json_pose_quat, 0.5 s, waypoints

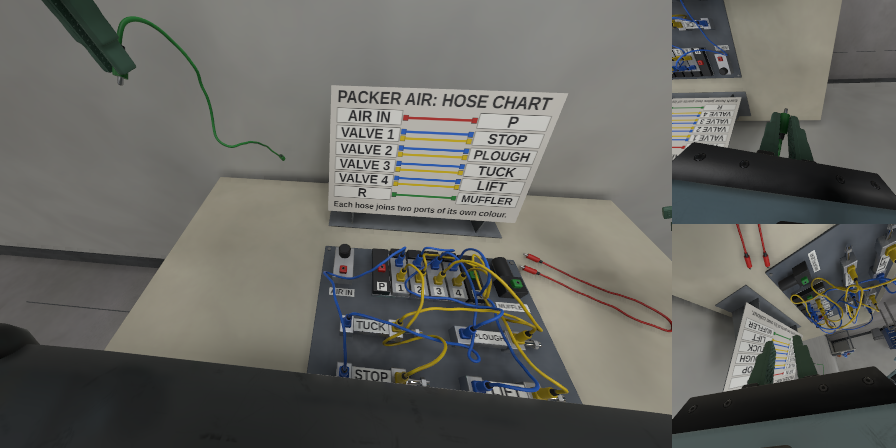R 464 -519 252, 26 70 -67, -94 34 0, 25. L 464 295 446, 14 -4 -99, 26 97 0, 13. Base. Head 5 50. Camera 175 7 522, 64 6 -76, 9 -100 0
{"right": {"position": [0.464, -0.519, 0.252], "rotation": [0.334, -0.523, 0.749, 0.233], "gripper": 0.025}, "left": {"position": [0.464, 0.295, 0.446], "rotation": [0.074, 0.130, 0.989, -0.009], "gripper": 0.013}, "base": [0.000, 0.000, 0.000], "head": [0.094, 0.870]}

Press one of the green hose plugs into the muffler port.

{"right": {"position": [0.464, -0.519, 0.251]}, "left": {"position": [0.445, 0.294, 0.553], "rotation": [0.227, 0.220, 0.947, -0.052], "gripper": 0.000}}
